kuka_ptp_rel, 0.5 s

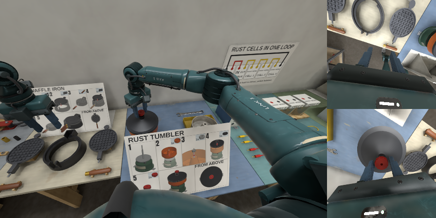R joints 86 10 -89 64 -94 89 -158, 553 -34 224, 1 0 -100, -53 85 -1, 43. L joints 116 51 -121 91 -74 80 34, 499 305 286, 0 0 -100, -1 -100 0, 50. Torso joints 462. Base. Head -16 41. Camera 110 -23 618, 73 -21 -66, -27 -96 0

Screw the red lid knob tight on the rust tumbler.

R: PTP_REL {A1 0.01, A2 -0.01, A3 0.03, A4 0.02, A5 -0.03, A6 0.01, A7 0.58}
R: GRIP(0.0)
